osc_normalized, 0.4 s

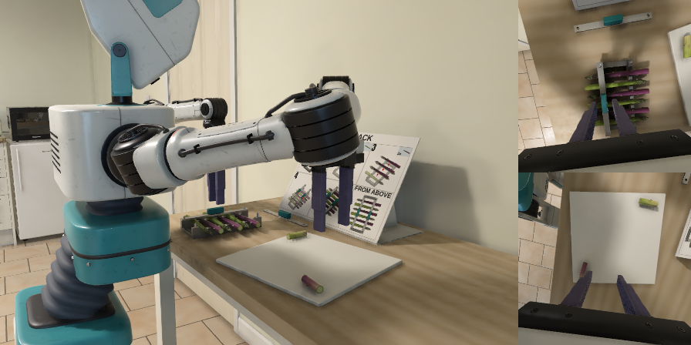R 407 -285 123, 0 0 -100, 99 12 0, 59. L 363 182 80, 1 0 -100, 5 -100 0, 36. Base. Camera -143 -948 376, 49 85 -18, 87 -50 0

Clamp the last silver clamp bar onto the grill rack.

[0.000, 0.000, 0.000, 0.000, 0.000, 0.000, 0.08, 0.163, -0.034, 0.010, 0.000, 0.001, 0.312, 0.43, 0.000, 0.000, 0.000]
